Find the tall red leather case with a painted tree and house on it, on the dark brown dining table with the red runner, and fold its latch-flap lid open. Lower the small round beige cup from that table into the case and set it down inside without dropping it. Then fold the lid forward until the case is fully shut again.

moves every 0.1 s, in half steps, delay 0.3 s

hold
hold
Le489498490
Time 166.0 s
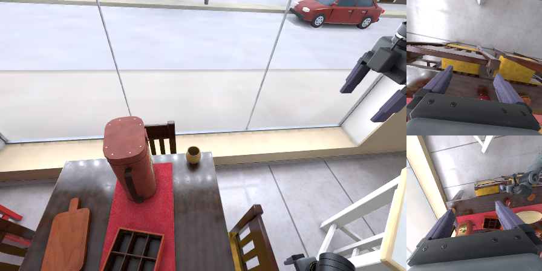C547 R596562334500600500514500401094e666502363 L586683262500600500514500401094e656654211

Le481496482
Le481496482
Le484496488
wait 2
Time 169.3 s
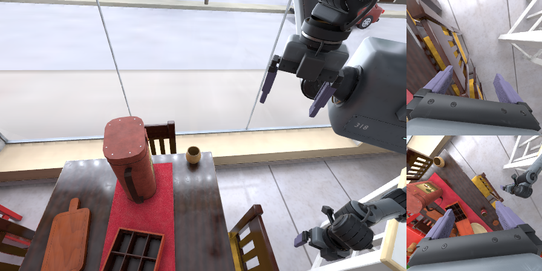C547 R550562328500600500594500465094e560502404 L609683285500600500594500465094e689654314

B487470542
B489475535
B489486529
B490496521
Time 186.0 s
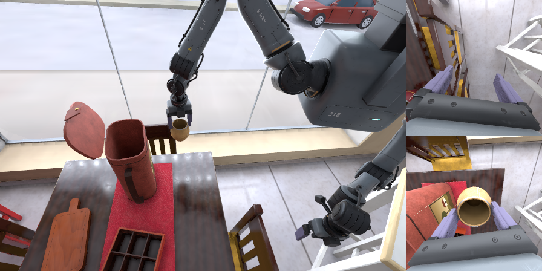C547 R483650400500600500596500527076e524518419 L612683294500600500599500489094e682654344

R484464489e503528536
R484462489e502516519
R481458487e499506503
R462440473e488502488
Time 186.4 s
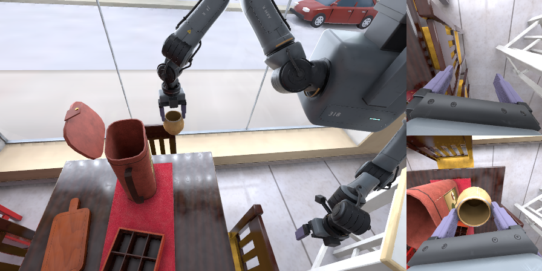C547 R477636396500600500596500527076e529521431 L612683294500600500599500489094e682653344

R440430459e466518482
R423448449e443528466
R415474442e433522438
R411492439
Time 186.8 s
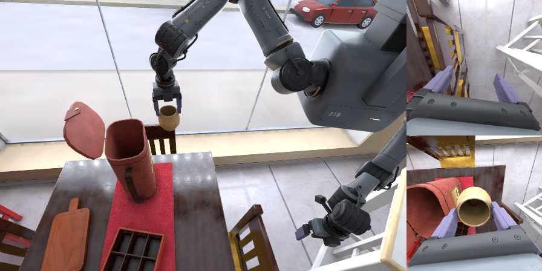C547 R472625393500600500596500527076e528524432 L613683294500600500599500489094e682654344

R409500438e439512407
R410504440e445516400
R413504442
R429504453
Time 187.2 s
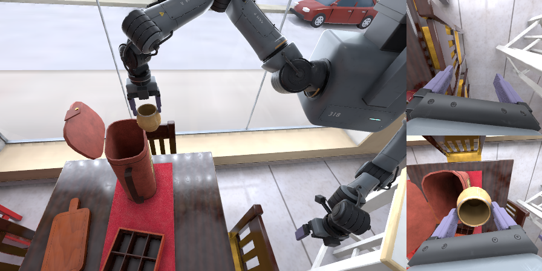C547 R454618380501600500596499527076e515528420 L612683294500600500599500489094e682654344

R449502468
R474500485
hold
hold
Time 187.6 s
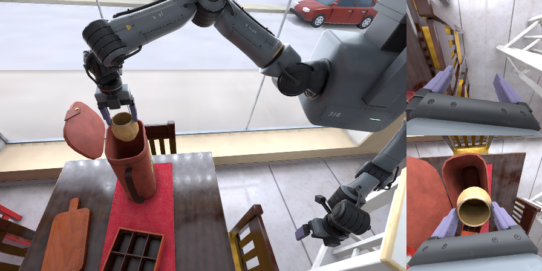C547 R436619368501600500596499527076e504533398 L612683294500600500599500489094e682654344

hold
R499518503501500497500
R496538506502500495500
R498558505503500497500
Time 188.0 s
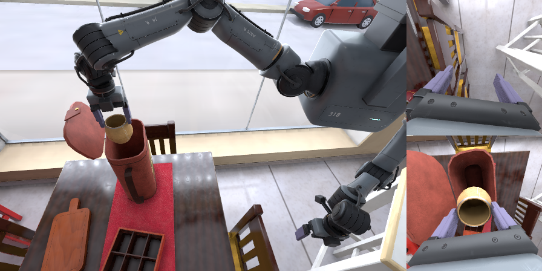C547 R433619366500600500596500527076e503535395 L612683294500600500599500489094e682654344

R499570503501500497500
R499578503
R498580501
R500580500
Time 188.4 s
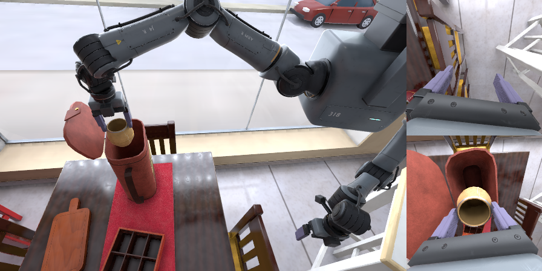C547 R432626367503600501596497527076e500539393 L612683294500600500599500489094e682654344

R500580500
R500580500
R500580500
R500580500
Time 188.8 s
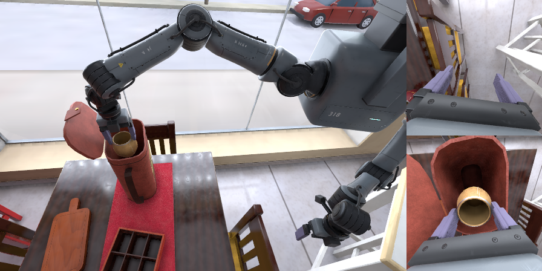C547 R432644367504600501596496527076e496549394 L612683294500600500599500489094e682654344

R499582498
R500582500
R500580500
R497580499
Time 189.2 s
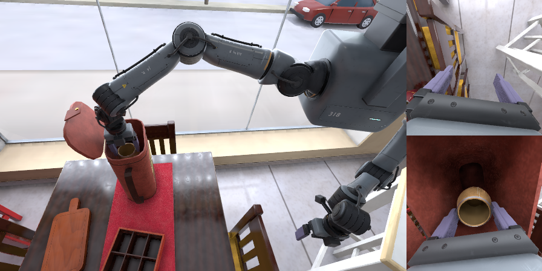C547 R432663367504600501596496527076e494560393 L612683294500600500599500489094e682654344

R497580499
R500580500
R498576501501500502500
R500560500
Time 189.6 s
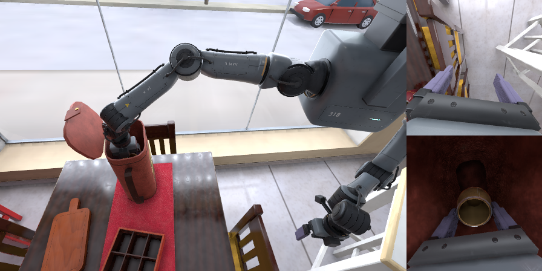C547 R432681367504600501596496527076e492574390 L612683294500600500599500489094e682654344

R499542498
R497520499
hold
hold
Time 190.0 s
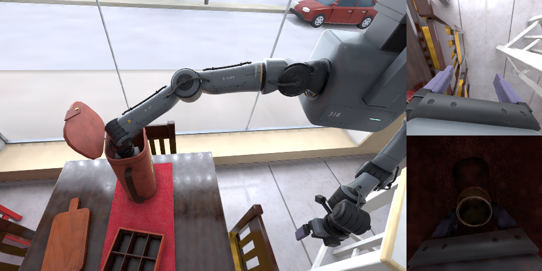C547 R432697367503600501596496527076e494591385 L612683294500600500599500489094e682654344

hold
R500500500
R500510500e503518492 L500510500e500508500
R500526500e503534492 L500526500e500526500
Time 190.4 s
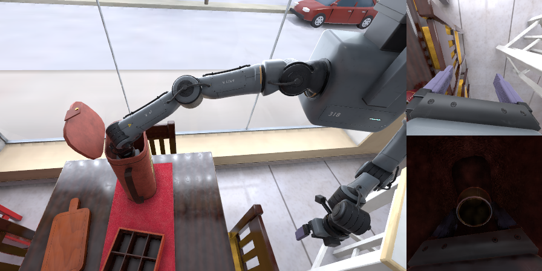C547 R432700367503600501596497527076e494595383 L612683294500600500599500489094e682654344

R502542499e501544493 L500542500e501540502
R500546500e502548490 L500548500e499542503
R498544501e502546490 L500544500e501540502
R498538501e500540496 L500540500e500540500
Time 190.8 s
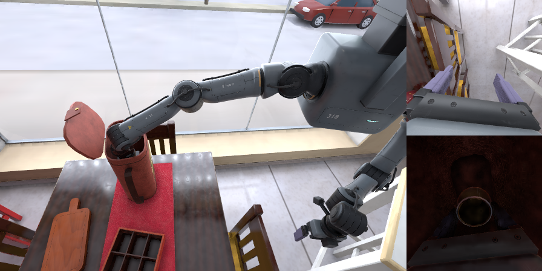C547 R432704367503600501596497527076e495599382 L612687294500600500599500489094e682656344

R500528500e495526509 L500530500e500538496
Re494510511 Le499522494
hold
R502502499
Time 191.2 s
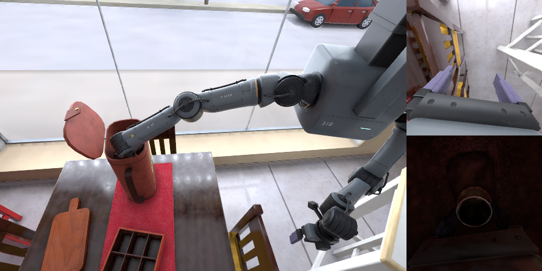C547 R432714367503600501596497527076e495609381 L613697294500600500599500489094e682665345

hold
hold
R502504499500500500514
R502504499500500500509
hold
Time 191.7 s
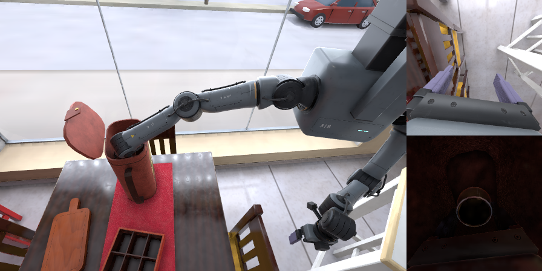C547 R432714367503600501596497527076e495610383 L612698294500600500599500489094e682668344

hold
hold
hold
R498496501
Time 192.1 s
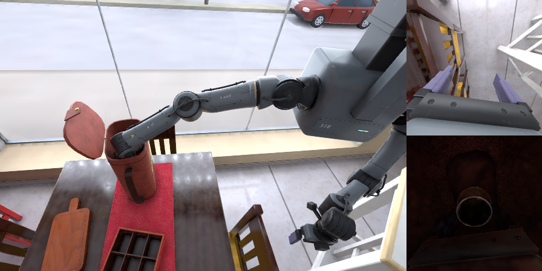C547 R432714367503600501596497527079e495610383 L612698294500600500599500489094e682668344

R498482501
R500466500
R499440503
R498420501
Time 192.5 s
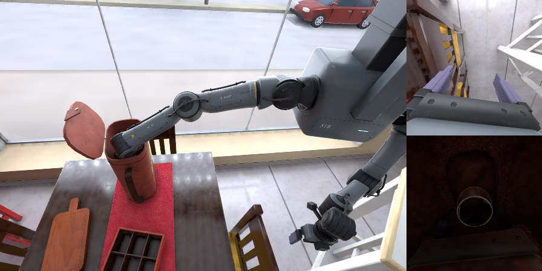C547 R432714367503600501596497527085e495610383 L612698294500600500599500489094e682668344

R499402498e496388519
R504394498e503396516
R503390501499500498500e508406514
R501390502
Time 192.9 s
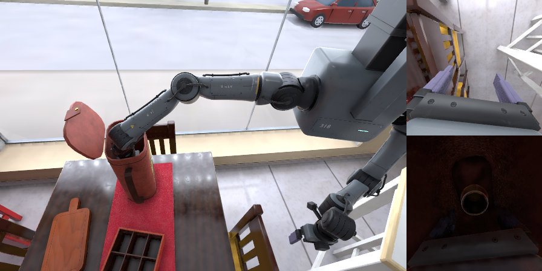C547 R432699367502600502596497527085e492595389 L612698294500600500599500489094e682668344

R500390500
R500390500
R500390500
R499392503500506500500
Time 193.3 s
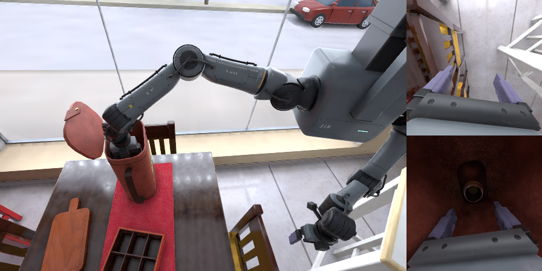C547 R432675367503600501596497527085e494573392 L612698294500600500599500489094e682668344

R499396503500526500500
R498402505502548499500
R496420506502564499500
R495438509500574500500
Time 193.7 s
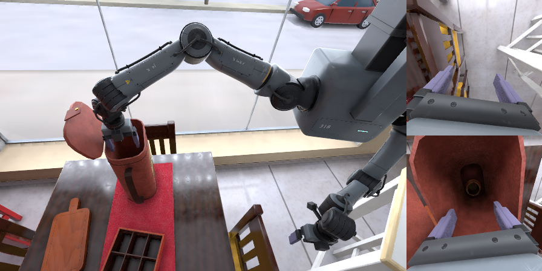C547 R432651367502600501597498523085e498559394 L612698294500600500599500489094e682668344

R498448510501576502500e510480498
R498448510501578502500e514468492
R495448509501578502500e514468487
R495448509501578502500e512472484
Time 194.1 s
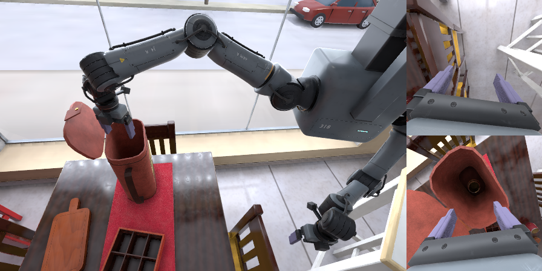C547 R431634369502600500596498472085e501553393 L612698294500600500599500489094e682668344

R495448509500578500500e514476483
R495448509500574500500e513478481
R496458506501558502500e511480484
R498472505501542502500e509486490
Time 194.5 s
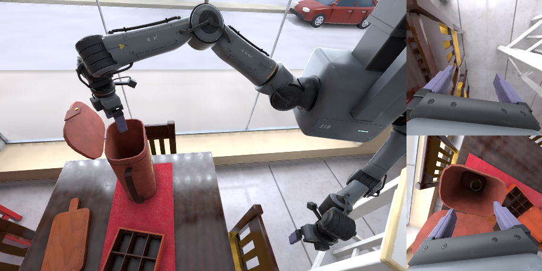C547 R430622371501600500564499423085e504546391 L612698294500600500599500489094e682668344

R500486504500522500500e504494494
hold
hold
R500500500500500500500
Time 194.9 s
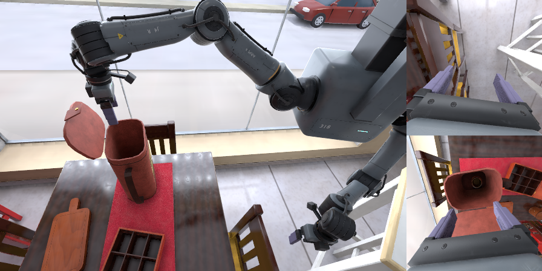C547 R430614372500600500528500404085e506542388 L612698294500600500599500489094e682668344

R497500497501500502496
R479500492497500512500
R456500489495500522500
R436498485491500530500
R425496479489500535500
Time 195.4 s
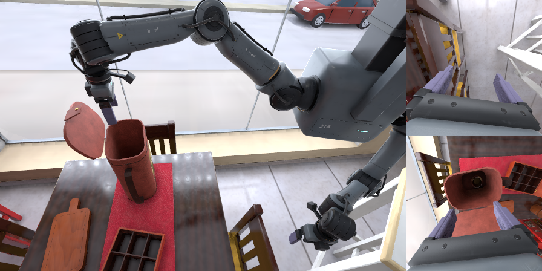C547 R429614372498600500527500404085e506542388 L612698294500600500599500489094e682668344

R429496479491500530496
R442498482494500520500
R451496484495500513496
R460498489498500510500
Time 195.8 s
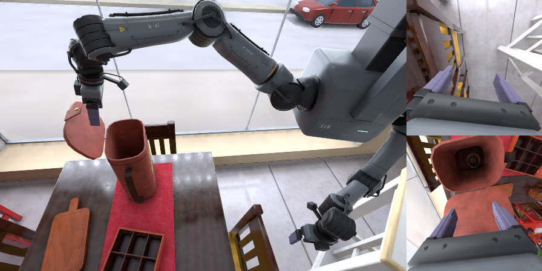C547 R415613368476597493527500404077e505545395 L612698294500600500599500489094e682668344

R478500495500500504496
hold
hold
hold
